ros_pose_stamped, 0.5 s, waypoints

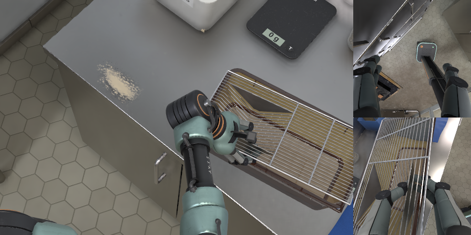R 358 -665 162, -6 -62 -78, -92 34 -20, 0, tips 0 -5 144, 12 8 145, -12 10 145. L 314 325 494, 0 0 -100, 0 -100 0, 126, tips 0 75 145, 12 -74 147, -12 -74 147. Camera -75 -429 1348, 40 -6 -91, -8 -100 3
right_pose: {position: {x: 0.3577, y: -0.6653, z: 0.1617}, orientation: {x: 0.512, y: -0.792, z: 0.259, w: 0.206}}
right_gripper: {position: 0.0000}
right_thumb: {thumb_x: 0.0000, thumb_y: -0.0053, thumb_z: 0.1445}
right_index: {index_x: 0.0115, index_y: 0.0082, index_z: 0.1454}
right_middle: {middle_x: -0.0115, middle_y: 0.0098, middle_z: 0.1452}
left_pose: {position: {x: 0.3143, y: 0.3249, z: 0.4940}, orientation: {x: -1.000, y: 0.000, z: 0.001, w: 0.000}}
left_gripper: {position: 0.1261}
left_thumb: {thumb_x: 0.0000, thumb_y: 0.0752, thumb_z: 0.1454}
left_index: {index_x: 0.0115, index_y: -0.0741, index_z: 0.1465}
left_middle: {middle_x: -0.0115, middle_y: -0.0741, middle_z: 0.1465}

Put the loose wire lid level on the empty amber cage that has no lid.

right_pose: {position: {x: 0.3578, y: -0.6653, z: 0.1621}, orientation: {x: 0.512, y: -0.792, z: 0.260, w: 0.206}}
right_gripper: {position: 0.0274}
right_thumb: {thumb_x: 0.0000, thumb_y: -0.0403, thumb_z: 0.1471}
right_index: {index_x: 0.0115, index_y: 0.0072, index_z: 0.1454}
right_middle: {middle_x: -0.0115, middle_y: 0.0088, middle_z: 0.1452}
left_pose: {position: {x: 0.3143, y: 0.3255, z: 0.4939}, orientation: {x: -1.000, y: 0.000, z: 0.000, w: 0.000}}
